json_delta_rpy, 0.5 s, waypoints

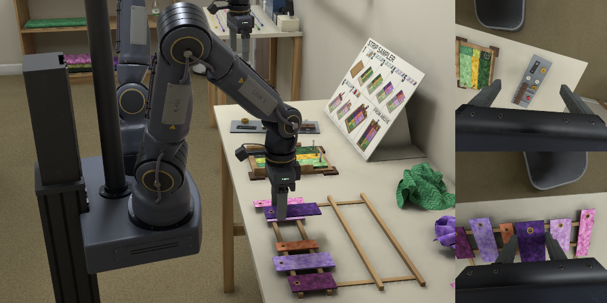R 314 -273 931, 0 0 -100, 17 99 0, 50. L 420 339 1127, 0 0 -100, 0 100 0, 110. Base. Camera -131 -1337 1629, 26 86 -43, 95 -30 -1

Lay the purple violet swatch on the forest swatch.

{"right": {"position": {"x": 45.0, "y": 70.1, "z": 3.4}, "rotation": {"roll": 0.0, "pitch": -0.2, "yaw": 32.6}, "grip": 0.41}, "left": {"position": {"x": 0.2, "y": 0.0, "z": -0.1}, "rotation": {"roll": 0.0, "pitch": -0.1, "yaw": 0.0}}}
